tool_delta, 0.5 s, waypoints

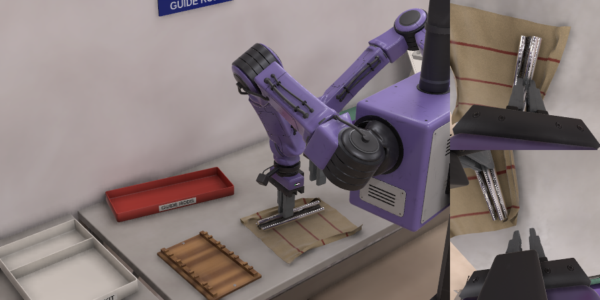R 245 953 1643, -1 100 0, -51 -1 86, 20. L 145 987 1530, 0 100 0, -50 0 87, 12. Base. Camera 1815, -1 46 89, 100 2 0

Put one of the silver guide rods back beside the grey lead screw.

R500500500500500500499 L500500501500500500499 B500500500
